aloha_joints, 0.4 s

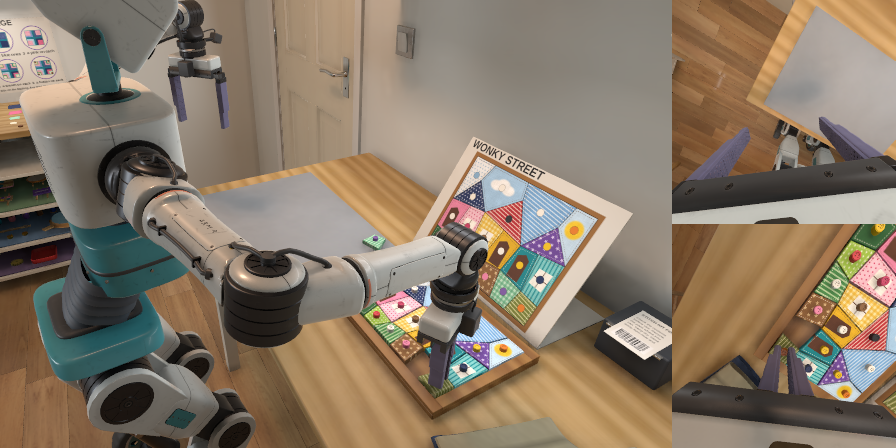R joints 70 89 -79 90 -90 82 -110, 368 -571 821, -1 0 -100, 94 34 -1, 13. L joints 117 66 -84 121 -64 109 -89, 332 280 1045, 0 0 -100, 50 -87 0, 128. Torso joints 305. Base. Camera -94 -908 1451, 50 69 -52, 81 -59 0
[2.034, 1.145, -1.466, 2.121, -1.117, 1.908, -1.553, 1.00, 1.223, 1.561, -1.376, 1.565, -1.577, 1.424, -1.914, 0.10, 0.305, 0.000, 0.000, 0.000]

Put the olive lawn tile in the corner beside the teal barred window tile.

[2.034, 1.145, -1.466, 2.121, -1.117, 1.908, -1.553, 1.00, 1.222, 1.562, -1.376, 1.565, -1.577, 1.423, -1.914, 0.23, 0.305, 0.000, 0.000, 0.000]
